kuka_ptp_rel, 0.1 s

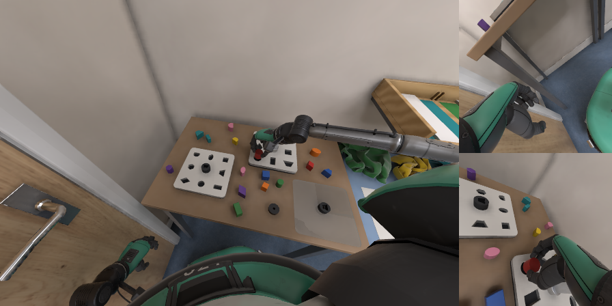R joints 47 76 -68 116 51 -40 31, 450 -260 865, 0 1 -100, 93 36 0, 24, tips 15 27 124, 24 66 125, 6 67 125, -10 43 56, -22 42 51. L joints -36 32 -7 108 34 -27 -20, 245 238 644, 0 1 -100, -88 47 1, 40, tips 15 -19 125, 21 -74 125, 4 -74 125, -12 -75 122, -27 -77 109. Torso joints 302. Base. Camera 105 -22 1352, 60 -19 -78, -28 -96 2

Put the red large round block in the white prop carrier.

R: GRIP(9.6)
R: SET_thumb({thumb_x -0.5, thumb_y -2.4, thumb_z 1.0})
R: SET_index({index_x 0.4, index_y 1.0, index_z -0.1})
R: SET_middle({middle_x 0.0, middle_y 1.0, middle_z 0.5})
